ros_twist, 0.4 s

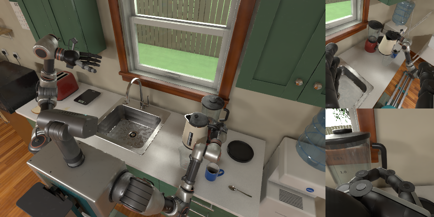R 685 -471 313, 100 1 0, 1 -100 0, 0, tips 0 -8 142, 23 -40 39, 0 0 148, -23 -39 39. L 443 183 680, 46 -79 -40, -82 -56 16, 126, tips 0 76 145, 23 -74 147, 0 -74 147, -23 -74 147. Base. Camera -167 -496 1128, 67 34 -66, 44 -90 -1

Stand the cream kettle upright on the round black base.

right_twist: {linear: {x: 0.000, y: 0.000, z: 0.000}, angular: {x: 0.00, y: 0.00, z: 0.00}}
right_gripper: {position: 0.000}
right_thumb: {thumb_x: 0.000, thumb_y: 0.000, thumb_z: 0.000}
right_index: {index_x: 0.000, index_y: 0.000, index_z: 0.000}
right_middle: {middle_x: 0.000, middle_y: 0.000, middle_z: 0.000}
right_ring: {ring_x: 0.000, ring_y: 0.000, ring_z: 0.000}
left_twist: {linear: {x: 0.000, y: 0.000, z: 0.000}, angular: {x: 0.00, y: 0.00, z: 0.00}}
left_gripper: {position: 0.126}
left_thumb: {thumb_x: 0.000, thumb_y: 0.000, thumb_z: 0.000}
left_index: {index_x: 0.000, index_y: 0.000, index_z: 0.000}
left_middle: {middle_x: 0.000, middle_y: 0.000, middle_z: 0.000}
left_ring: {ring_x: 0.000, ring_y: 0.000, ring_z: 0.000}
cmd_vel: {linear: {x: 0.000, y: -0.307}, angular: {z: -0.003}}
